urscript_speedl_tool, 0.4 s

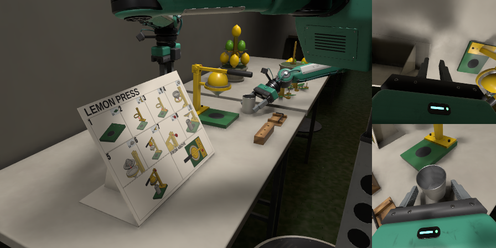R 287 470 1340, -79 53 -32, -37 0 93, 88. L -64 280 1052, 0 100 0, 49 0 87, 28. Base. Camera 500, 0 39 92, 100 0 0

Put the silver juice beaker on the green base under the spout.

speedl(in_tool([0.001, 0.000, 0.002, 0.00, 0.00, 0.00]), a=5) # right
rq_move(156) # right
speedl(in_tool([0.000, 0.000, 0.000, 0.00, 0.00, 0.00]), a=5) # left
rq_move(191) # left
set_base([0.000, 0.000, 0.000])
